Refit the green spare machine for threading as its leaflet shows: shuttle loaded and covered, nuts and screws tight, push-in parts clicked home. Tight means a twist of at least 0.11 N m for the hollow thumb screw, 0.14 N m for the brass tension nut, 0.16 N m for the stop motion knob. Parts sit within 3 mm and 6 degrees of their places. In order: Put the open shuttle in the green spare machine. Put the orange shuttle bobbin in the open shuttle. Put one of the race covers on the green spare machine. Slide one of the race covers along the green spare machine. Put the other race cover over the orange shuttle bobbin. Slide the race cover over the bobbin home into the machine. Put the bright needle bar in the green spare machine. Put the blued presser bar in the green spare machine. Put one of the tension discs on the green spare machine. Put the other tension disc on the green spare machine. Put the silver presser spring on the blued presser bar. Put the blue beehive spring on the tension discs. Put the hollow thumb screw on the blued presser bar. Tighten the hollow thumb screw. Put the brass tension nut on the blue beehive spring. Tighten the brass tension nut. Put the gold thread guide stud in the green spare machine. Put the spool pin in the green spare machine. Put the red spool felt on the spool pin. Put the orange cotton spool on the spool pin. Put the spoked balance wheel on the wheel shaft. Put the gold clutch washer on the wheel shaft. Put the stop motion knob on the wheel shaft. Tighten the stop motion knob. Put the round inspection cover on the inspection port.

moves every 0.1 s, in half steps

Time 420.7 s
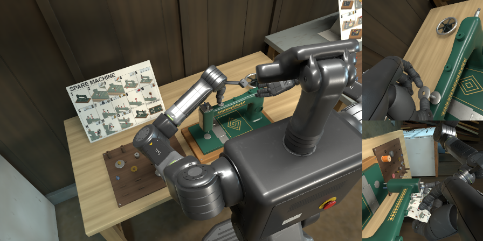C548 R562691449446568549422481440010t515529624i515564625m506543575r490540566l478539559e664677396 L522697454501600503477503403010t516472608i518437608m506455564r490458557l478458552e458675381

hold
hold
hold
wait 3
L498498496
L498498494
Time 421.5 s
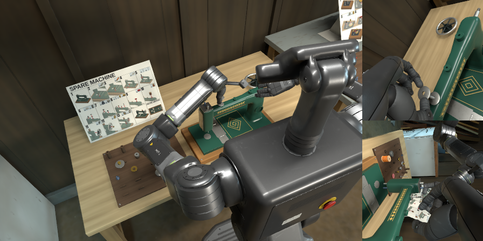C548 R562690449446568549422481440010t515529624i515564625m506543575r490540566l478539559e664677396 L522698454501600503477503403010t516472608i518437608m506455564r490458557l478458552e458676381

hold
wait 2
L498498498
L498500498
L498502498
L498502498
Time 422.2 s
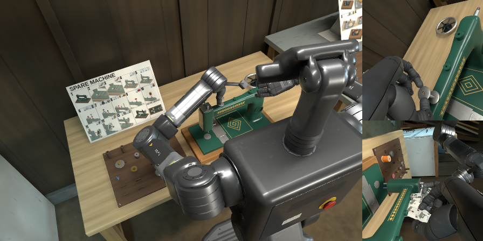C548 R562690449446568549422481440010t515529624i515564625m506543575r490540566l478539559e664677396 L522698453501600503477503403010t516472608i518437608m506455564r490458557l478458552e458676381

L498500498
L498500498
hold
L498500498
L498500498
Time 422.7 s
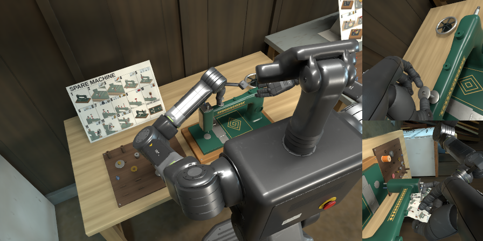C548 R562690449446568549422481440010t515529624i515564625m506543575r490540566l478539559e664677396 L522699453501600503477503403010t516472608i518437608m506455564r490458557l478458552e458676381

Lt500497497
L500500496
L500502496
L500504498
L500506498
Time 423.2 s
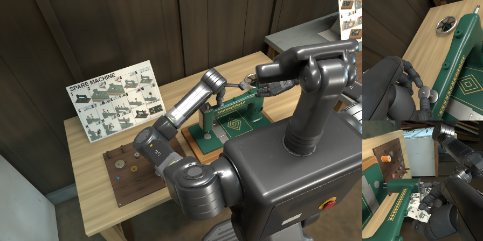C548 R562690449446568549422481440010t515529624i515564625m506543575r490540566l478539559e664677396 L522700453501600503478503403010t517471607i518437608m506455564r490458557l478458552e458677380

L498508498
L498508496
L498510496
L498510496
L498510496
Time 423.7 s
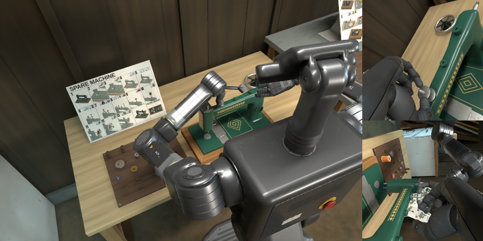C548 R562691449446568549422481440010t515529624i515564625m506543575r490540566l478539559e664677396 L522703453501600503477503403010t517471607i518437608m506455564r490458557l478458552e458678379

L498510496
L498510496
L498506496
L498504498
L498496498
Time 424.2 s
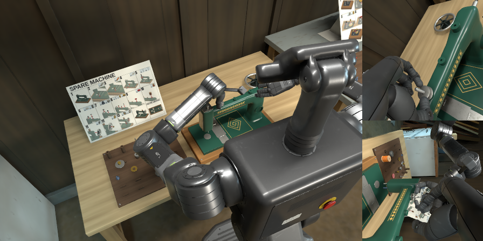C548 R562691449446568549422481440010t515529624i515564625m506543575r490540566l478539559e664677396 L522705453501600503477503403010t517471607i518436609m506455564r490458557l478458552e458680379

Lt499499499
hold
hold
hold
hold
L500500496
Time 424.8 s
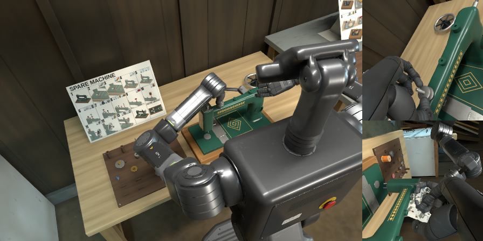C548 R562691449446568549422481440010t515529624i515564625m506543575r490540566l478539559e664677396 L522704453501600503477503403010t517471607i518437609m506455564r490458557l478458552e458679379

L500504498
L500506498
L500506498
hold
hold
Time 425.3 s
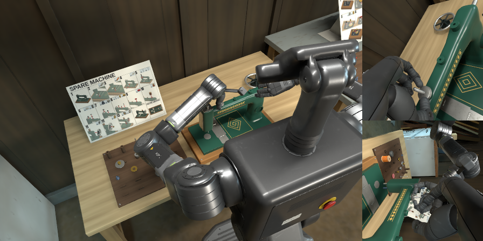C548 R562690449446568549422481440010t515529624i515564625m506543575r490540566l478539559e664677396 L522706453501600503477503403010t517471607i518437608m506455564r490458557l478458552e458680378

hold
Li501503498
Lt501500500i500501500
Lt500501500i500499500
Lt500502500i500498500
Lt499503500i499497500
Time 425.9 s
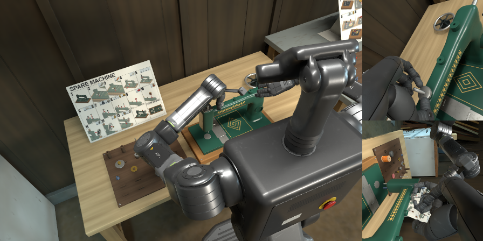C548 R562690449446568549422481440010t515529624i515564625m506543575r490540566l478539559e664677396 L522706453501600503477503403011t517472607i518436608m506455564r490458557l478458552e458680378

Lt499504500i499495500m500500501r500500501l500500501
Lt499507500i499492500m500501505r500502503l500500503
Lt500505500i499493499m500501507r500501506l501502505
Lm500501507r500501505l501501503
Li500499499m500500505r500501503
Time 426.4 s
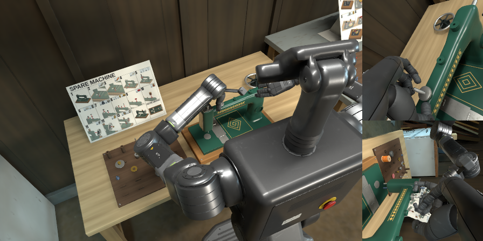C548 R562690449446568549422481440010t515529624i515564625m506543575r490540566l478539559e664677396 L522706453501600503477503403022t516479607i516427608m506457571r490460562l478460556e458680378

L498492498r500500502l500500502
L498482498r500500502
L500462498t500499499r500500502
L500442500r500500502l500500501
L498430498
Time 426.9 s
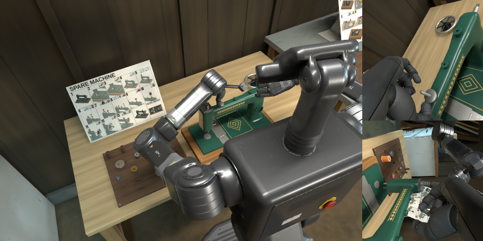C548 R562690449446568549422481440010t515529624i515564625m506543575r490540566l478539559e664677396 L522701453501600503477503403022t516479607i517427607m506456574r490460565l478460558e458677380

L494432492l500501501
L491448488l501501501
L494472492
hold
hold
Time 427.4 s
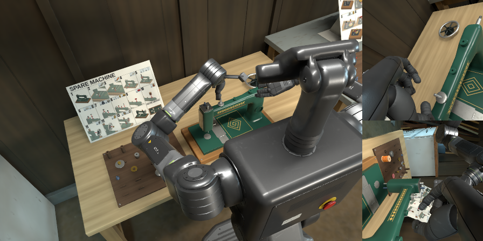C548 R562690449446568549422481440010t515529624i515564625m506543575r490540566l478539559e664677396 L521689452501600503477503403022t516479606i517427607m506456574r490460566l479461559e457672383

hold
Lt500501501i499499502
Lt501505509i499493511
Lt503516517i498480517
Lt501526516i499474514
Lt497528508i500480506
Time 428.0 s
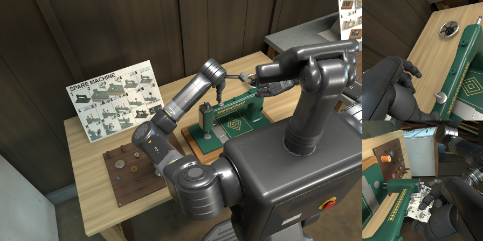C548 R562690449446568549422481440010t515529624i515564625m506543575r490540566l478539559e664677396 L521689452501600503477503403055t518499624i514402625m506456574r490460566l479461559e458672383

Lt498517501i501491500
Lt498507499i501495498
Lt499503499
hold
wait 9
L471494478500498500500t500489501i500505500
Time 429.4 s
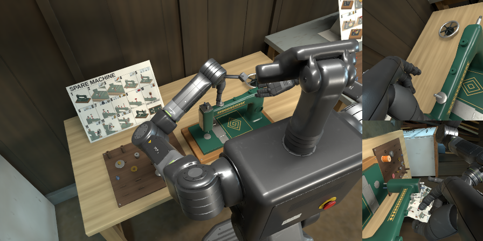C548 R562690449446568549422481440010t515529624i515564625m506543575r490540566l478539559e664677396 L521689452501600503477503403069t515512623i515399625m506456574r490460566l479461559e458672383

L444490457t500483501i500510500
L427488446500496500500t500484501i500509500
L429492444498496500500t500486500
L431504446498494500500t500486500i500506499e445502447
L435518449498492500500t500487500i500510499e447506441
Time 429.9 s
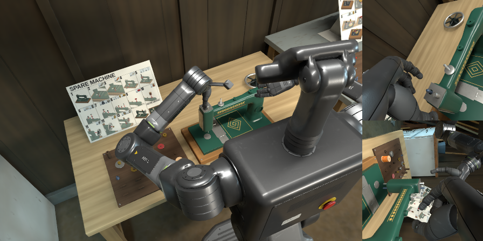C548 R562690449446568549422481440010t515529624i515564625m506543575r490540566l478539559e664677395 L505688440501600503481503402041t515490624i515411626m506456574r490460566l479461559e444674371

L433530452498492500500t500489500i500511500
L431532452498492500500t500491500i500512500
L431534452496492500500t500492500i500512500
L431536452498492500500t500492500i500512500
L442548459498492500500t500502500i500503500
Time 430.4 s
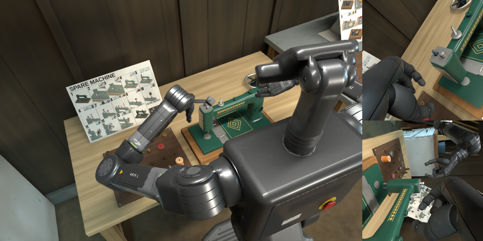C548 R562690449446568549422481440010t515529624i515564625m506543575r490540566l478539559e664677395 L488697428500600501488501401017t515475624i516429625m506456574r490460566l479461559e432677352

L452562465500492500500t501494498i501508498m500500499r500500499l500500499
L458570468500492500500t500500501i499502500m500500501r500500501l500500501
L458572466500492500500t500497500i499503500r500500501l500500501
L458570466500492500500t499499501i499501501r500500501l500500501
L458572464500492500500t500492498i501507498m500500499r500500499l500500499
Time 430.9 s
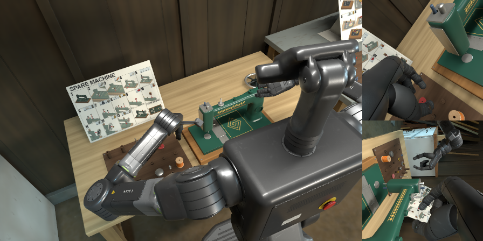C548 R562690449446568549422481440010t515529624i515564625m506543575r490540566l478539559e664677395 L477712420500600501495501400013t515473624i515434625m507457574r490460567l479461560e427680333

L460570466500494500500t502482495i503517495m500500497r500500497l500500497
L460572468500492500500t500498500i500501500m499500500r500500499l500500499
L458572470500492500500t500496499i500504499m500500499r500500499l500500499
L458568472500492500500t499509503i498491503m500500502r500500501l500500502
L471560482r500500501
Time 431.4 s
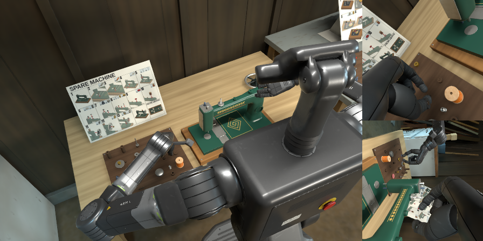C548 R562690449446568549422481440010t515529624i515564625m506543575r490540566l478539559e664677395 L466733411500600501502501400000t515464623i516442624m506457573r490460565l479461558e426681318

L487552489
L496548494e506508494
L496546494
L494546496t500501500i500499500
L496544494
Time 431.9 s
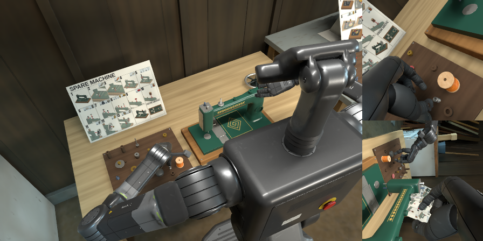C548 R562690449446568550422482440010t515529624i515564625m506543575r490540566l478539559e664677395 L463746409500600501503501400008t515470625i515437625m506456575r490460566l479461560e427683315

L498526498
L500510498
L498500500
hold
hold
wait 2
